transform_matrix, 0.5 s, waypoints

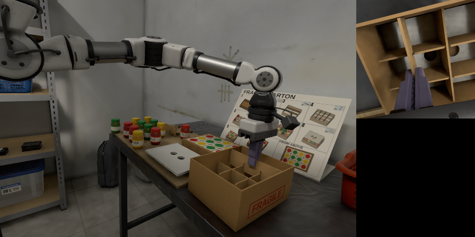R 751 -300 87, 0 0 -100, -100 3 0, 2. Base. Camera 300 -546 302, 58 79 -22, 81 -58 6
matrix: -0.031 -1.000 -0.001 0.751 -1.000 0.031 0.000 -0.300 0.000 0.001 -1.000 0.087; gripper: 0.002
base: 0.000 0.000 0.000

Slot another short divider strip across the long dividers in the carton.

matrix: -0.030 -1.000 -0.001 0.751 -1.000 0.030 0.001 -0.299 -0.001 0.001 -1.000 0.077; gripper: 0.000
